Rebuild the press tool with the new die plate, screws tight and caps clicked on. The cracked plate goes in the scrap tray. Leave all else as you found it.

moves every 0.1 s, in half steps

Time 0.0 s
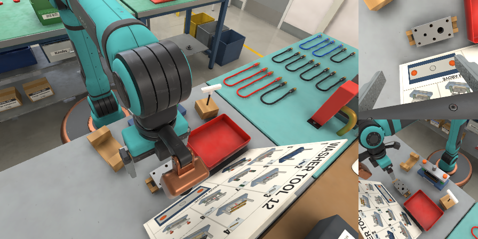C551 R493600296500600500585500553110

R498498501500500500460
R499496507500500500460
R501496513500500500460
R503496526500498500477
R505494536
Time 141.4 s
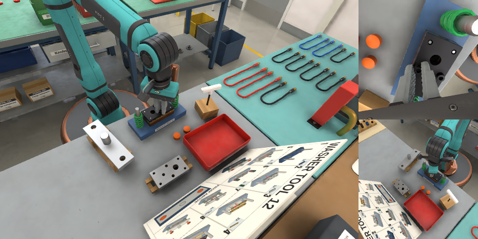C551 R490629359501600500402501518012

R498498501498406501500
R498498501498406501500
R498498501501426502500
R498498501501456502500
hold
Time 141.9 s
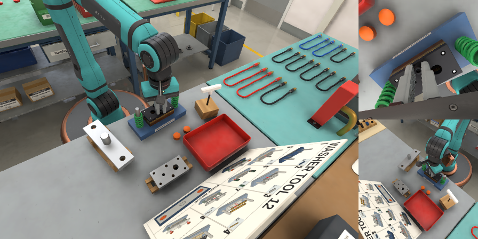C551 R490629359500600501406500466012

hold
hold
R498498501500500500500
hold
R498496501
hold
hold
R498498501
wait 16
R498498501500500500508
hold
hold
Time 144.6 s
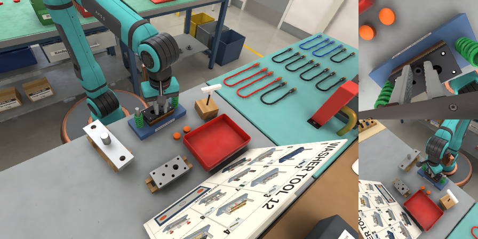C551 R490629359500600501406500466020

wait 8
R498498501500510500500
R498498501500534500500
R498498501500558500500
R499498503500574500500
R499498503500578500500
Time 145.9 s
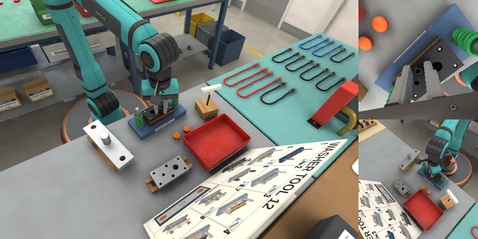C551 R490629359500600501400500491020

R499498503499580498500
R498498501499580498500
R498498501499580498500
R498498501500580500500
R500498500500580500500
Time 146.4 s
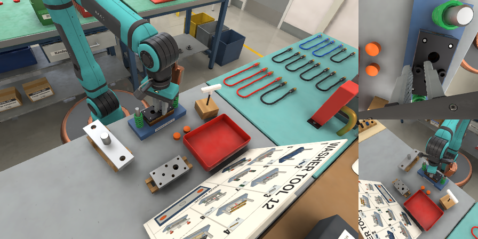C551 R490629359500600500412500547020

R500498500500580500500
R498498501500580500500
R498498501500580500500
R498498501499580498500
R498498501499580498500
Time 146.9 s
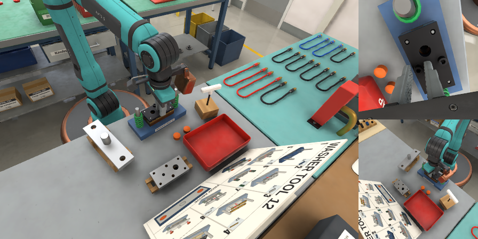C551 R490629359500600500452500588020

R498498501499580498500
R498498501500580500500
R498498501500580500500
R499498503500580500500
R499496503499580498500
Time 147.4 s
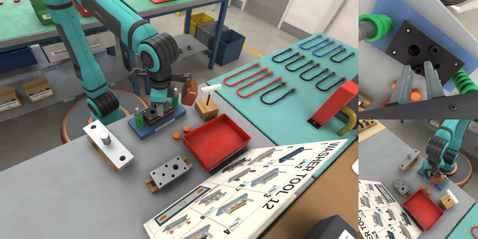C551 R490629359501600500503500600020

R499496503499580498500
R498498501500580500500
R498498501500578500500
R498498501500578500500
R498498501500580500500
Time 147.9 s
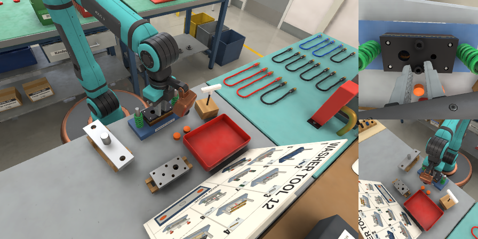C551 R490629359501600499562500579020

R498498501500580500500
R500498500500580500500
R500498500500570500500
R499498503500546500500
hold
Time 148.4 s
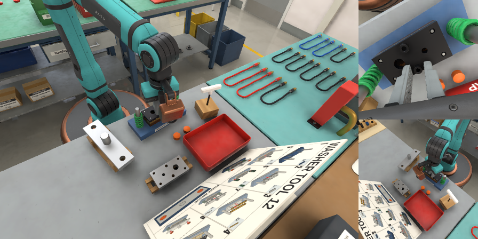C551 R490629359501600499593500537020

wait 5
R498498501500500500496
hold
hold
hold
hold
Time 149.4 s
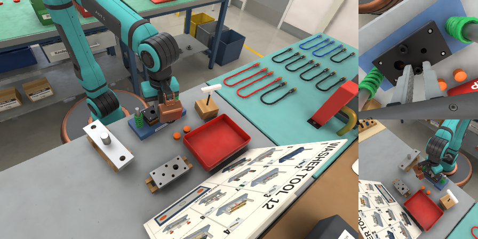C551 R490629359500600499594500535016

R498498501499500498496
hold
R498498501500500500497
hold
R498498501500500500497
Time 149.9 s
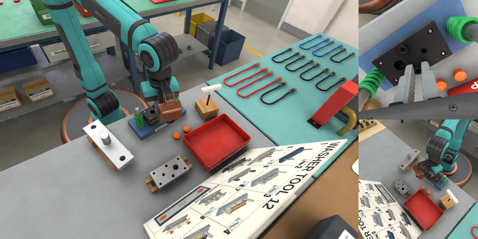C551 R490629359500600499594500535012

hold
hold
hold
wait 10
R498498501500488500500
R498498501500458500500
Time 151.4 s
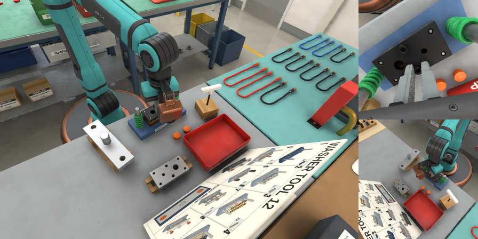C551 R490629359501600499593500537012

R498498501500426500500
R498498501500404500500
R498498501498398501500
R498498501500398500500
R498498501500398500500
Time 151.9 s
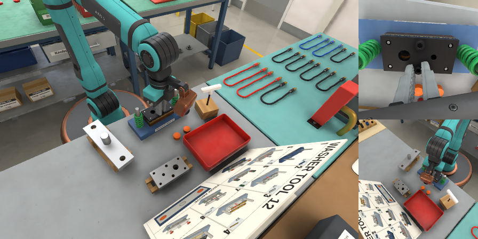C551 R490629359501600499549500587012

R498498501500396500500
R498498501500396500500
R498498501500396500500
R498498501500398500500
R498498501500398500500
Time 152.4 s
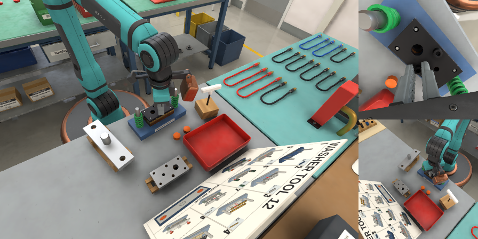C551 R490629359501600500477500597012

R498498501500398500500
R498498501500396500500
R498498501500396500500
R498498501500396500500
R498498501500398500500
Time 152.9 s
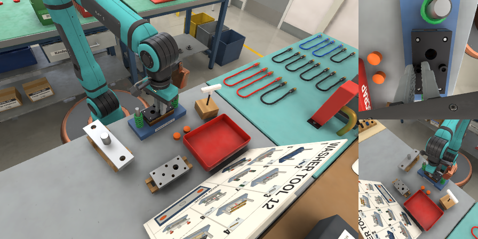C551 R490629359501600501417500555012

R498498501500398500500
R498498501500398500500
R498498501500396500500
R498498501500396500500
R498498501498408501500
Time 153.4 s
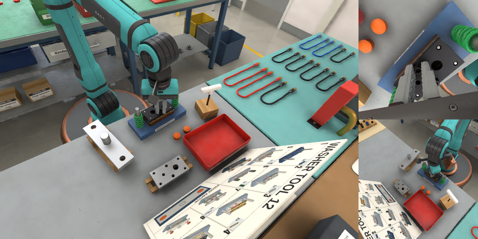C551 R490629359500600501400500491012

R498498501498440501500
hold
hold
hold
hold
R498498501500500500500
R498496501
hold
hold
R498498501
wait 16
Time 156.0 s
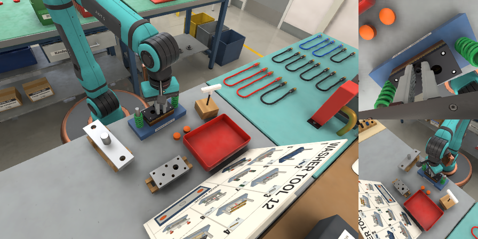C551 R490629359500600501406500465012

R498498501500500500508
hold
hold
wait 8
R498498501500514500500
R498498501500538500500
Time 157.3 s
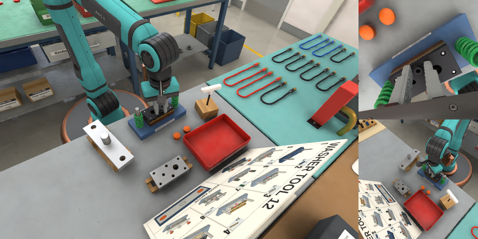C551 R490629359500600501406500467020

R498498501500562500500
R499498503500576500500
R499498503500580500500
R499498503499580498500
R498498501499580498500
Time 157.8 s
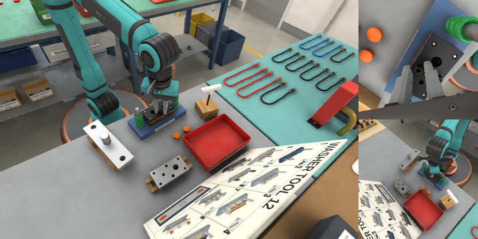C551 R490629359500600501401500516020

R498498501499580498500
R498498501500580500500
R500498500500580500500
R500498500500580500500
R498498501500580500500
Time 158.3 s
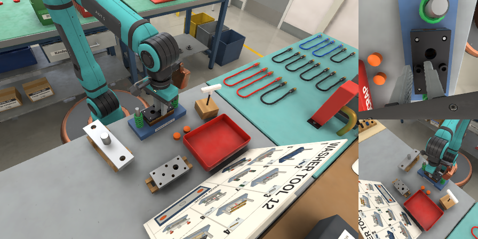C551 R490629359500600500427500568020

R498498501500580500500
R498498501499580498500
R498498501499580498500
R498498501499580498500
R499498503500580500500
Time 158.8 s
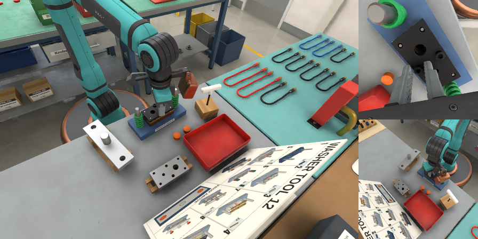C551 R490629359501600500476500597020

R499498503500580500500
R499498503500580500500
R498496501499580498500
R498496501499580498500
R498498501500580500500
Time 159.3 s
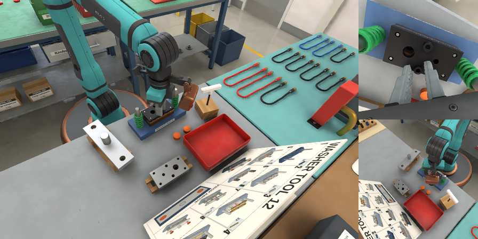C551 R490629359501600500534500594020

R498498501500578500500
R498498501500578500500
R498498501500580500500
R498498501500580500500
R498498501500580500500
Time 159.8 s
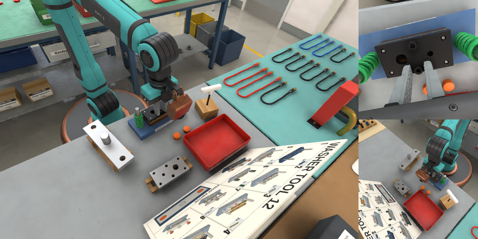C551 R490629359501600500580500560020

R500498500500566500500
R498498501500542500500
hold
R499498503
hold
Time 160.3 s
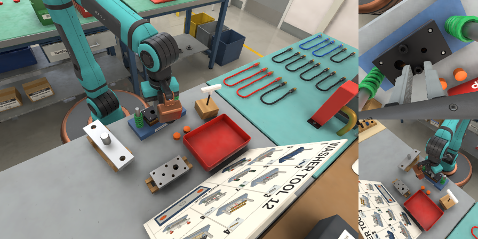C551 R490629359500600499594500534020

hold
hold
hold
R498498501500500500496
hold
R498498501500500500496
